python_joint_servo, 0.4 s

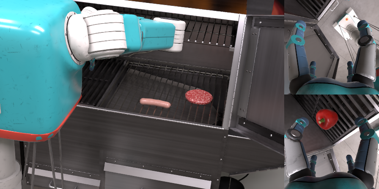R joints 67 37 -72 101 52 -60 -92, 512 -41 412, 43 35 -83, -90 17 -40, 121, tips 0 -67 123, 68 0 123, 0 67 123, -68 0 123. L joints 87 38 -66 103 -85 96 -8, 411 83 544, 0 0 -100, 0 -100 0, 126, tips 0 73 123, 73 0 123, 0 -73 123, -73 0 123. Torso joints 597. Camera -953 -557 1079, 87 16 -46, 21 -98 6
right.servo_j([1.168, 0.647, -1.251, 1.763, 0.906, -1.049, -1.613])
right.gripper.move(0.121)
right.move_thumb(0.000, -0.067, 0.123)
right.move_index(0.068, 0.000, 0.123)
right.move_middle(0.000, 0.067, 0.123)
right.move_ring(-0.068, 0.000, 0.123)
left.servo_j([1.518, 0.669, -1.148, 1.790, -1.485, 1.679, -0.140])
left.gripper.move(0.126)
left.move_thumb(0.000, 0.073, 0.123)
left.move_index(0.073, 0.000, 0.123)
left.move_middle(0.000, -0.073, 0.123)
left.move_ring(-0.073, 0.000, 0.123)
torso.move(0.597)

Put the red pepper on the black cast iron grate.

right.servo_j([1.173, 0.709, -1.232, 1.916, 0.906, -1.119, -1.540])
right.gripper.move(0.122)
right.move_index(0.068, 0.000, 0.124)
right.move_ring(-0.068, 0.000, 0.124)
left.servo_j([1.518, 0.669, -1.148, 1.790, -1.486, 1.678, -0.141])
